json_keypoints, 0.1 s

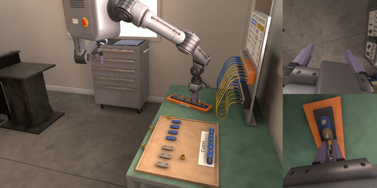R 435 -435 887, 0 0 -100, -100 -4 0, 18. L 361 500 1008, 0 0 -100, 0 -100 0, 94. Base. Camera -777 -1092 1539, 66 63 -41, 68 -73 -2
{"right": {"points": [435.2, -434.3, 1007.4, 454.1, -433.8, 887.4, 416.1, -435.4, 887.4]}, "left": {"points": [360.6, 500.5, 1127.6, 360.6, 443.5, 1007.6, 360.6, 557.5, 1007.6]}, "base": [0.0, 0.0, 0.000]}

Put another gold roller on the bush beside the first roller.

{"right": {"points": [434.2, -434.9, 1005.4, 460.0, -433.6, 885.6, 410.0, -435.7, 885.3]}, "base": [0.0, 0.1, 0.000]}
